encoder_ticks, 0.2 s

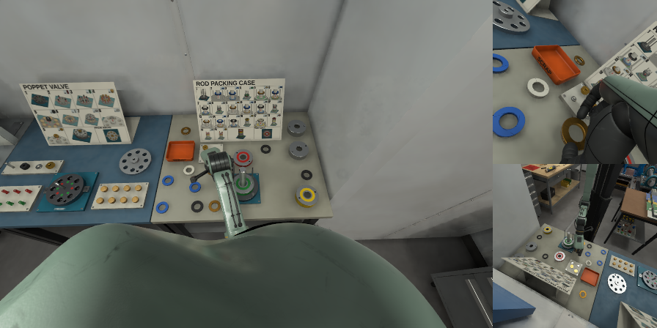R joints -51 5 102 4 -71 -7, 396 432 67, 2 0 -100, 54 84 1, 27, tips 22 24 129, 22 88 131, 8 53 80, -13 50 71. Torso joints 764. Base. Head 34 58. Camera 87 39 880, 44 30 -85, 56 -83 0
1472,2110,3214,2088,1244,1966,27,22,24,129,22,88,131,8,53,80,-13,50,71,764,0,0,2048,2438,2707

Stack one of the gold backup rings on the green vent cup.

1480,2113,3303,2083,1156,1938,13,22,36,125,24,74,126,8,53,80,-13,50,71,764,0,0,2048,2436,2707
